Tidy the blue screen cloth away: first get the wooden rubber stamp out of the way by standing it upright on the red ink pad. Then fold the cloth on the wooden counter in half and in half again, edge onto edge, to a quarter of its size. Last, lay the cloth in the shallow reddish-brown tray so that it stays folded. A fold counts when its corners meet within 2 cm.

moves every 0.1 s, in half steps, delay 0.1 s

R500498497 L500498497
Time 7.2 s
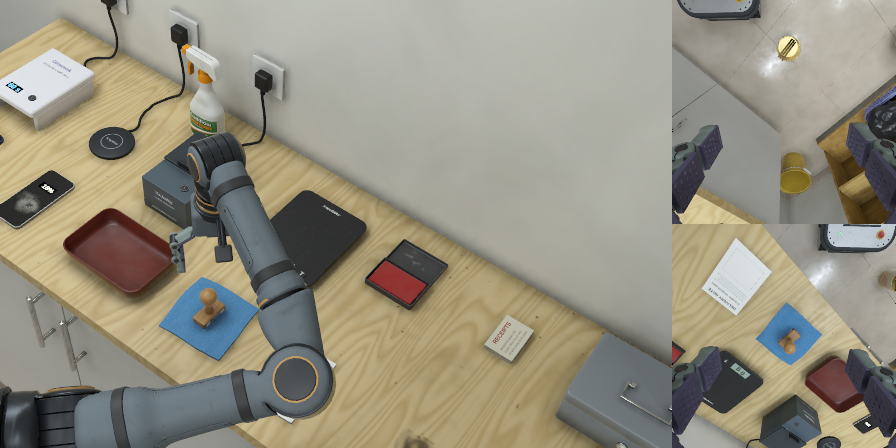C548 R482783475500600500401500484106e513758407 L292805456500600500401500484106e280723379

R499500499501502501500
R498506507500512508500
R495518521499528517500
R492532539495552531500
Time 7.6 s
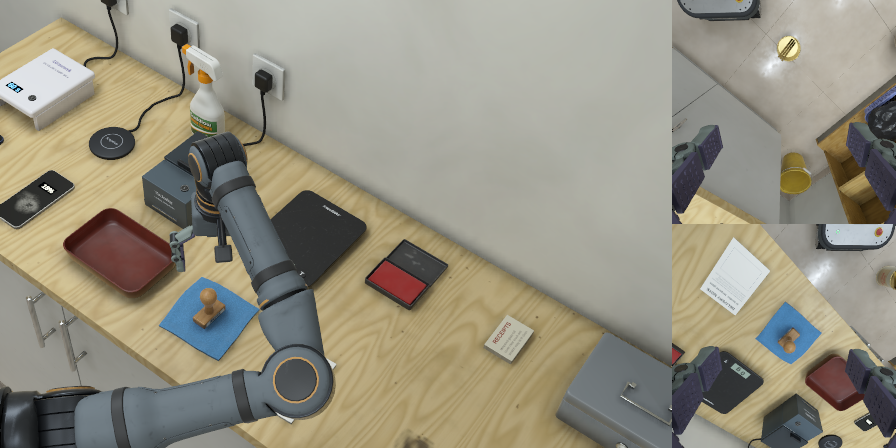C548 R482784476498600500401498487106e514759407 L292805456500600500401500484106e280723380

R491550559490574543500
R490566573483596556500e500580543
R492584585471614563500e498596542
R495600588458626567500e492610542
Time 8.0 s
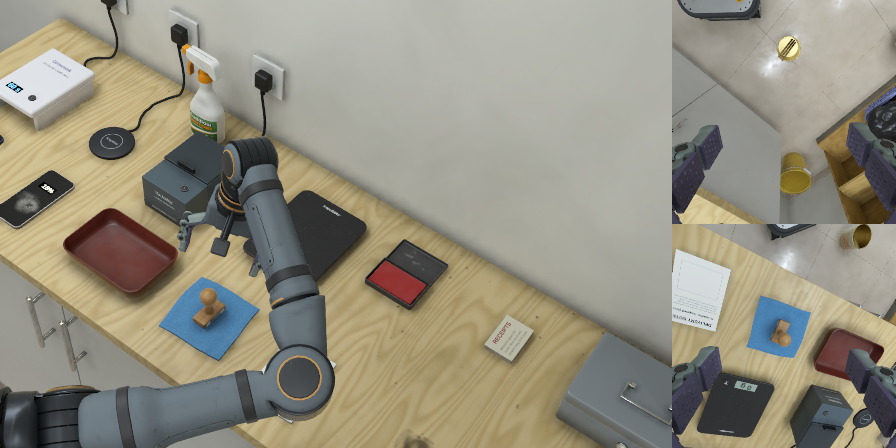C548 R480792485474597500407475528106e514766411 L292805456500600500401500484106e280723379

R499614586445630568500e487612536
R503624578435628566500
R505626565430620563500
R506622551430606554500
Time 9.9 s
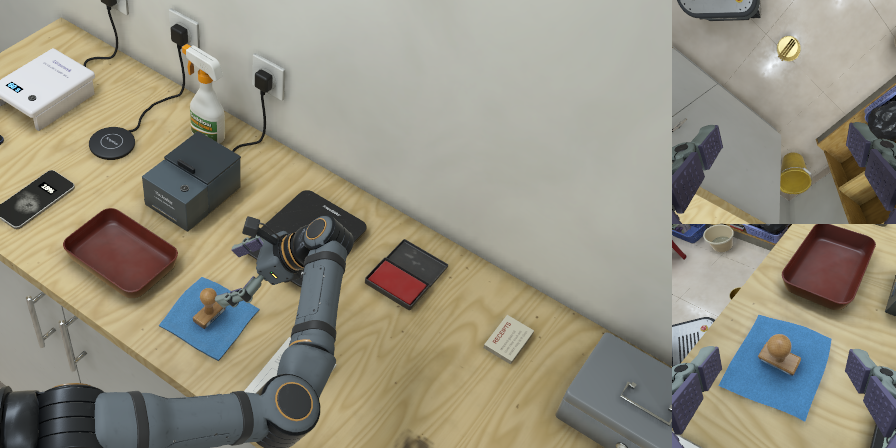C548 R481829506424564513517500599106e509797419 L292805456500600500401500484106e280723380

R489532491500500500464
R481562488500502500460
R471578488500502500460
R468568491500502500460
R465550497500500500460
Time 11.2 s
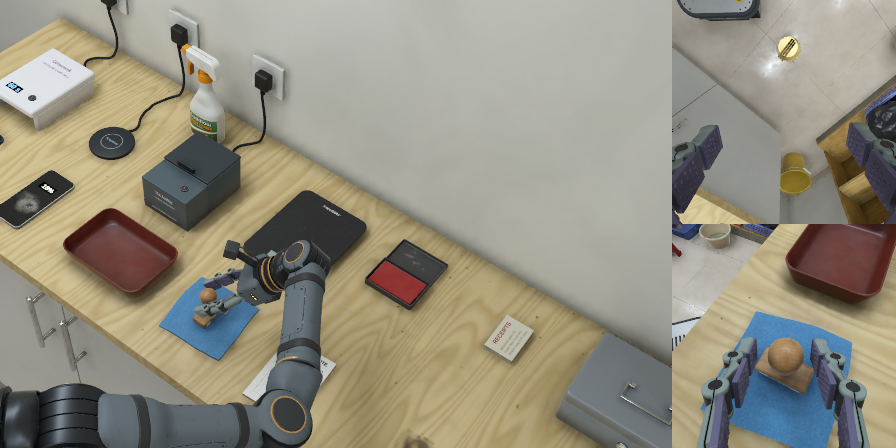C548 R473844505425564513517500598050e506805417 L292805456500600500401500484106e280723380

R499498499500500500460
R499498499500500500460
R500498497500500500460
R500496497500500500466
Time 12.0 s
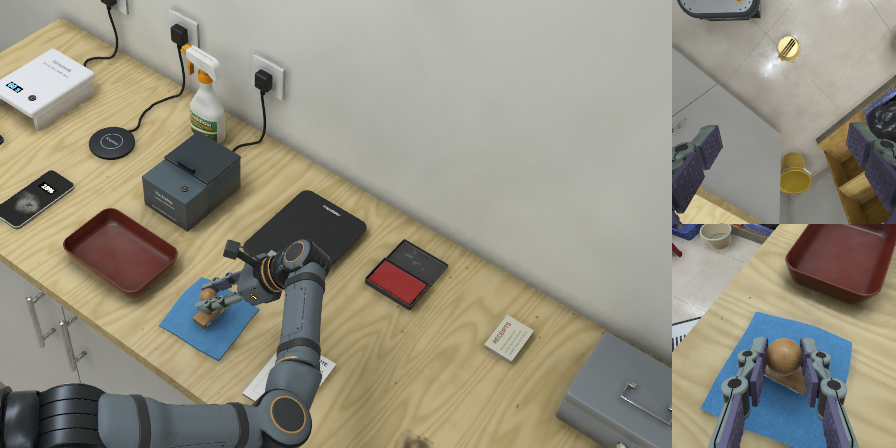C548 R473844505425564513517500598029e506805417 L292805456500600500401500484106e280723380

R499450496
R500438497
R497446497
R497464497
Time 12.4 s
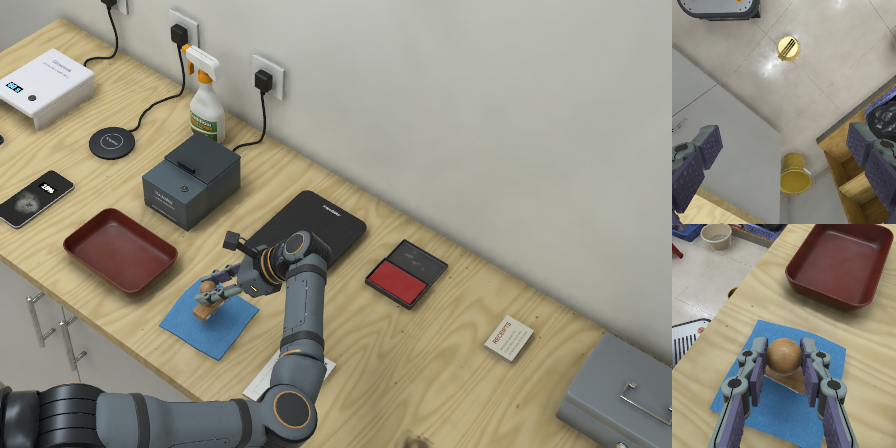C548 R473837505425565513517500598029e508801417 L292805456500600500401500484106e280723380

hold
hold
R500496497
hold
R507496499500504500500
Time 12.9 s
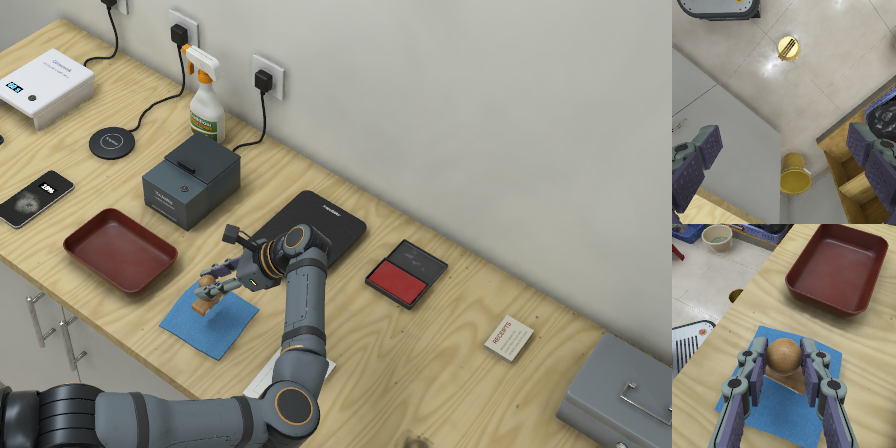C548 R473834505425564513517500599029e509799417 L292805456500600500401500484106e280723380

R540494518500520500500
R579492537500540500500
R612490553501556499500
R627490561501564499500
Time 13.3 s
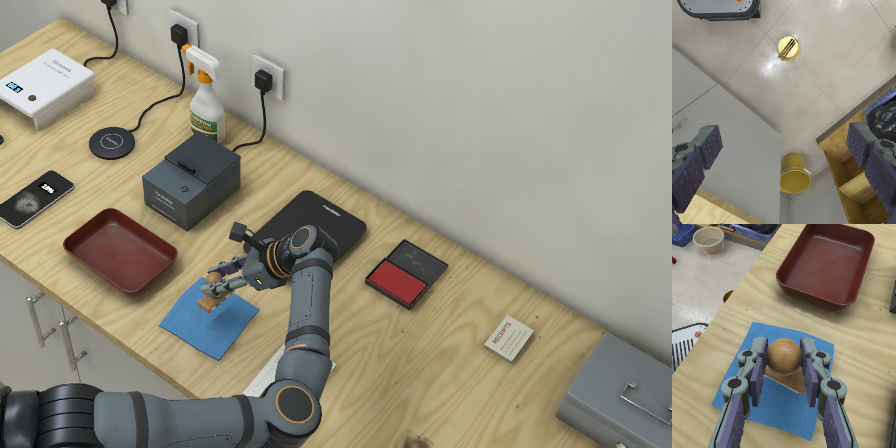C548 R478833508426564519525501597029e510796416 L292805456500600500401500484106e280723380

R632488564501570499500
R632488567501572499500
R631486568501574499500
R629486570501576499500
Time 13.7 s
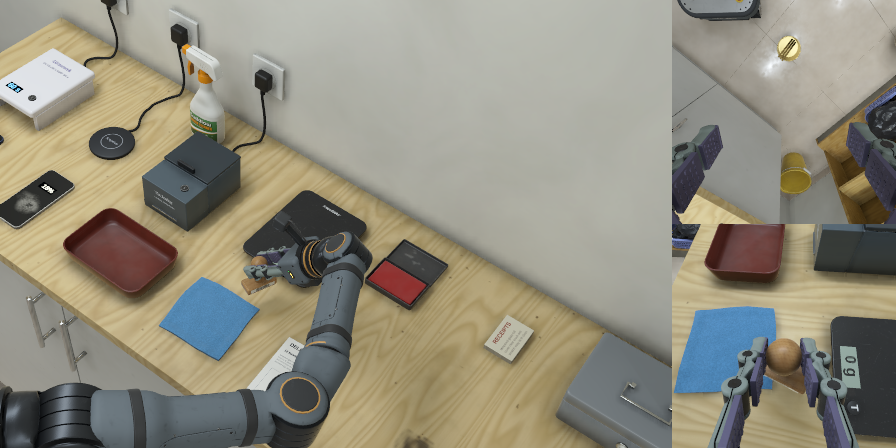C548 R498832518437564544558501582029e512789414 L292805456500600500401500484106e280723379

R625486568501576499500
R619486568501578499500
R612486566501578499500
R605486564501578499500
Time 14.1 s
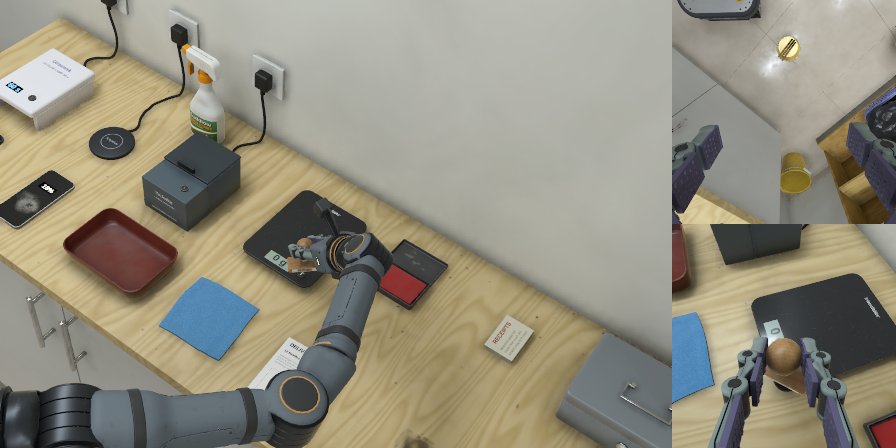C548 R519830529460564565585500552029e512790416 L292805456500600500401500484106e280723380

R597486564501578499500
R593486562501578499500
R587484562501578499500
R580484557503576497500
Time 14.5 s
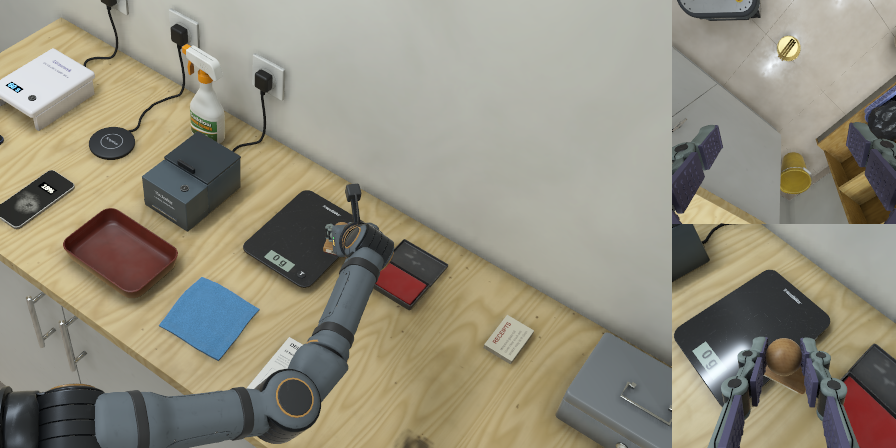C548 R535829539489565575599501513029e508796421 L292805456500600500401500484106e280723380

R556486541503556497500
R531490523
hold
hold
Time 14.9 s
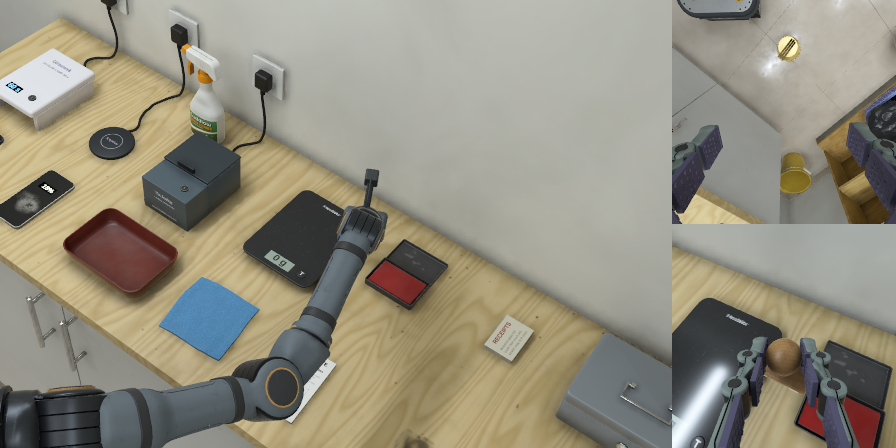C548 R546828546515564575598500481029e502801430 L292805457500600500401500484106e280723379

R497496497500502500500
hold
hold
hold
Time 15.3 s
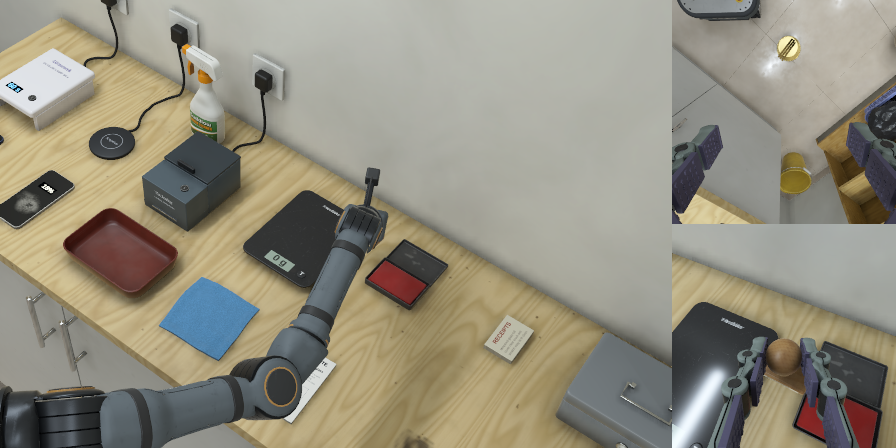C548 R546827546516564575598500479029e502801431 L292805456500600500401500484106e280723379

R517506477500498500500
R538518455500494500500
R556528437500490500500
R562532429500490500500
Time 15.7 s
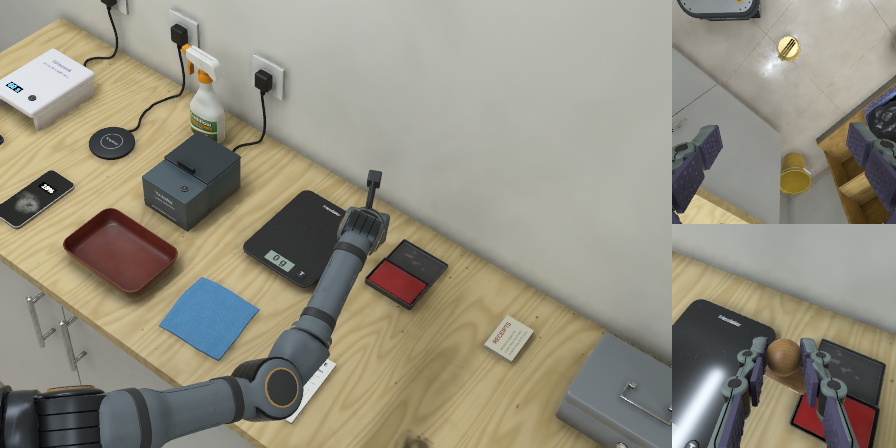C548 R548829544516564575598500479029e503800429 L292805456500600500401500484106e280723379

R565532426500490500500
R561532430500490500500
R544536447
R525538467
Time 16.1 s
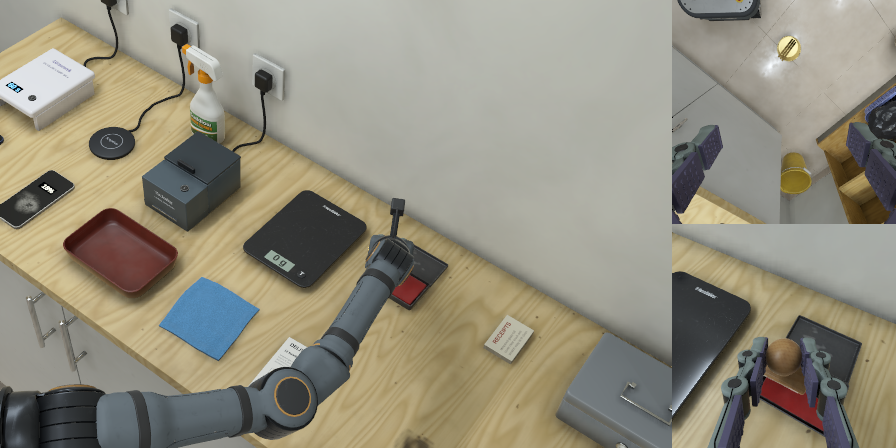C548 R558835533511564576599500485029e508796422 L292805456500600500401500484106e280723379

R508536485
R502528493499500499500
hold
R499504496500500500531
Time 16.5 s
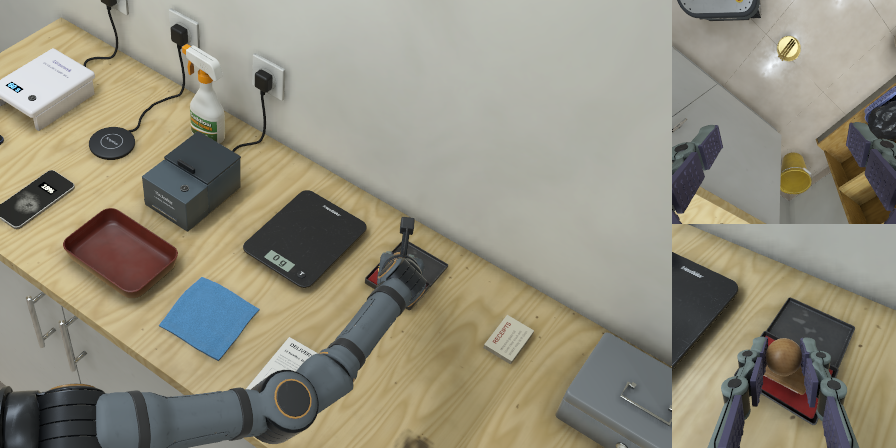C548 R562841530510564576599500487029e508797421 L292805456500600500401500484106e280723380

R497500497500500500500
hold
hold
hold
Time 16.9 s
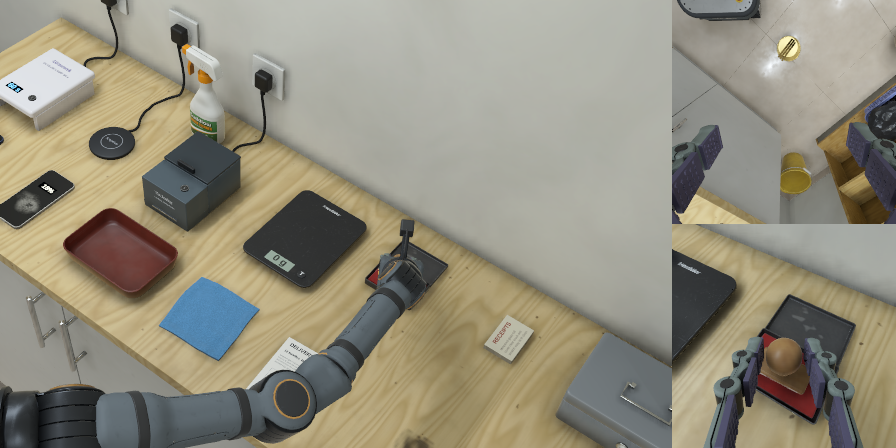C548 R562842530510564576599500487043e507798422 L292805456500600500401500484106e280723380

hold
hold
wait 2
L497498497
R497488497e500492500 L497490497e501490501
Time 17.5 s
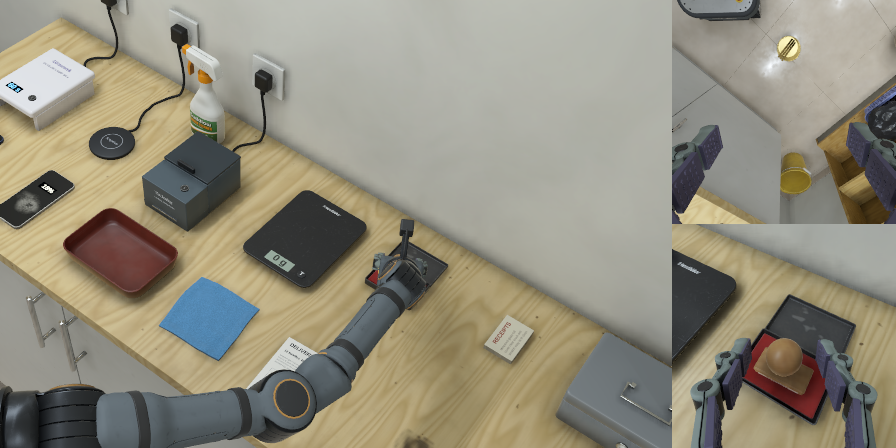C548 R562842530510565576599500487060e507798422 L292805456500600500401500484106e280723380

R497472497e500476500 L497476497e501476501
R499452496e501458499 L497456497e503458500
R499434496e501446499 L499438496e506444500
R497432497e501442499 L499434496e507438502
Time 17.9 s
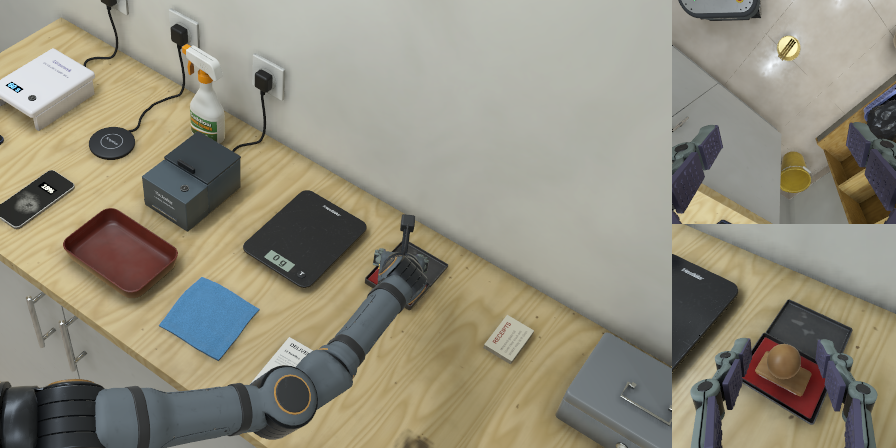C548 R562838530510564576599500487060e507795421 L292801456500600500401500484106e280720379

R497434497e500442500 L499436496e507438502
R497438497e500444500 L497442497e503440503
R497442497e499446501 L497444497e501442504
R497440497e499444501 L497444497e501442504
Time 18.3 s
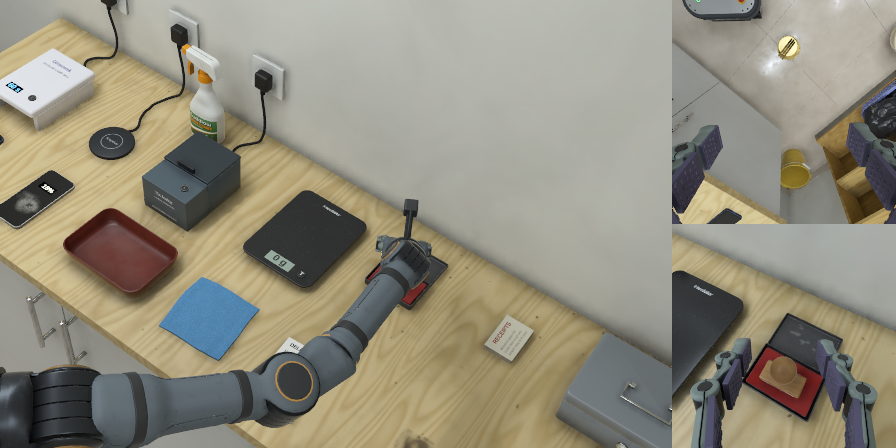C548 R562828530510564576599500487060e508786421 L292791456500600500401500485106e281711379

R497446497e497446503 L497448497e498444504
R499456496e496456504 L497460497e495452507
hold
R497488497
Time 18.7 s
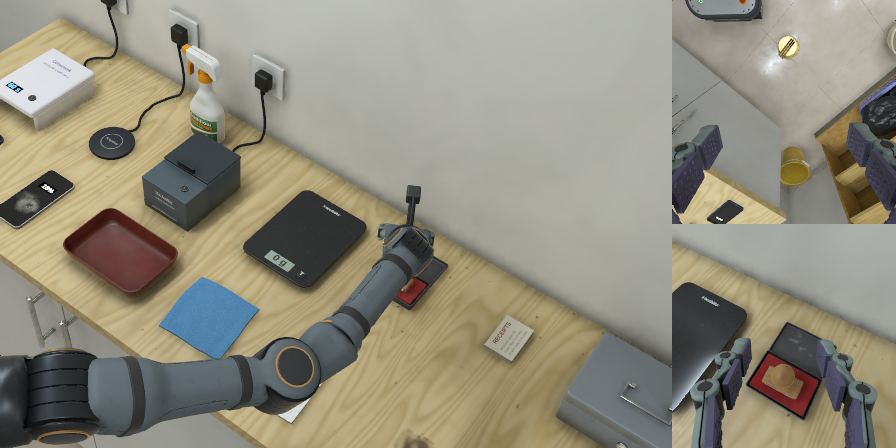C548 R562820530510565576599500487060e508777421 L292783456500600500401500484106e280702379

hold
hold
hold
hold
R474500489498476489497
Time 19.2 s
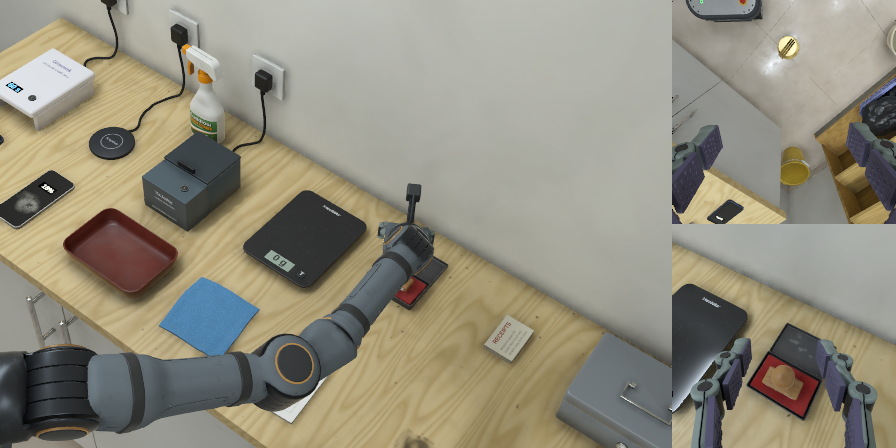C548 R562819530510565576599500487060e507776422 L292782456500600500401500484106e280700380

R449506481496454477495
R426510475493434468500
R417512470493428466500
R413512468493424466500
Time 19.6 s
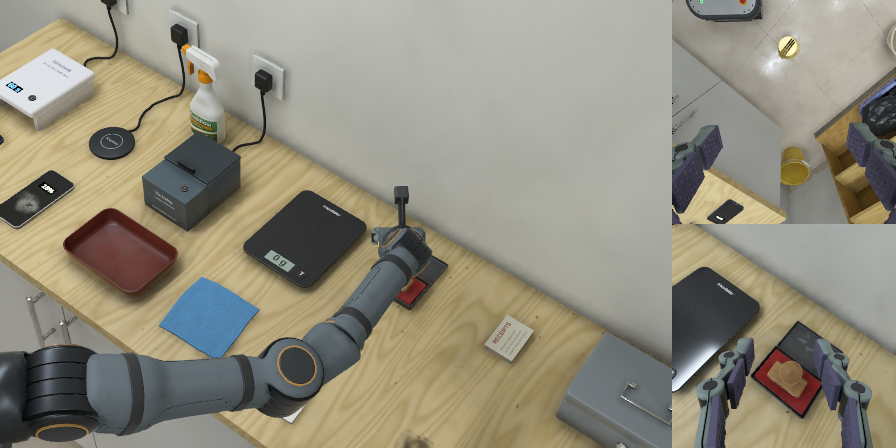C548 R556821528502566576599490505055e509774418 L292782456500600500401500484106e280700380

R410512468493424466496
R410512468493424466500
R407512468492424464497
R406514466492424464500
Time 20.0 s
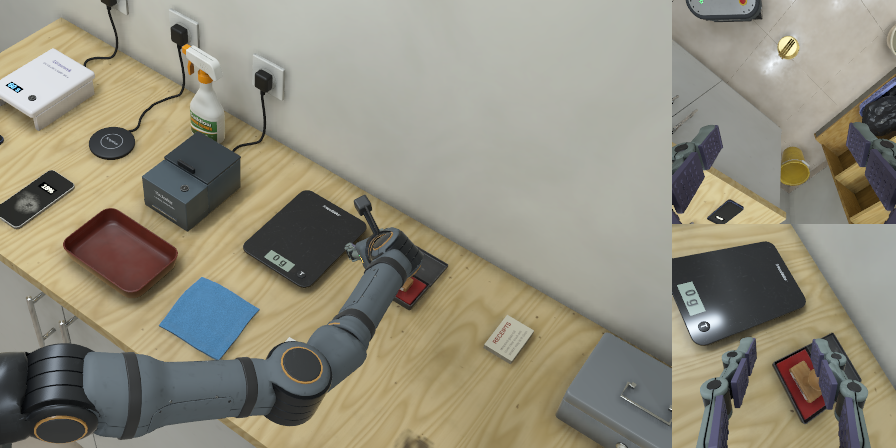C548 R543823524486570570586473544051e512770414 L292782456500600500401500484106e280700380

R403512466492422464500
R401512465491422465500
R397512463491422465496
R396514461491424465500
